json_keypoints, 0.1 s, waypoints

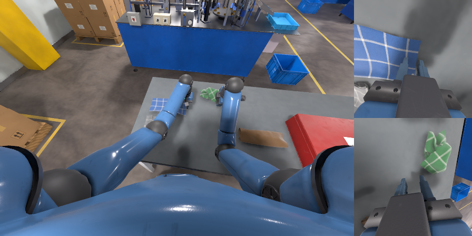R 590 -271 893, 36 -4 -93, 92 -12 36, 35. L 613 -57 815, 0 -3 -100, -13 -99 3, 27. Base. Head 0 58. Camera 98 0 1482, 53 0 -85, 0 -100 0
{"right": {"points": [546.9, -266.5, 1005.3, 564.4, -268.0, 883.4, 615.5, -274.9, 903.4]}, "left": {"points": [613.9, -53.1, 934.5, 610.3, -80.3, 815.3, 616.7, -33.3, 813.8]}, "base": [0.0, 0.0, 0.000], "head": [-0.001, 1.013]}

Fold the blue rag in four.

{"right": {"points": [546.4, -267.0, 1004.9, 564.7, -267.7, 883.1, 615.6, -274.8, 903.3]}, "left": {"points": [614.6, -49.4, 931.2, 610.6, -76.5, 811.9, 616.9, -29.2, 810.5]}, "base": [0.1, 0.5, 0.000]}
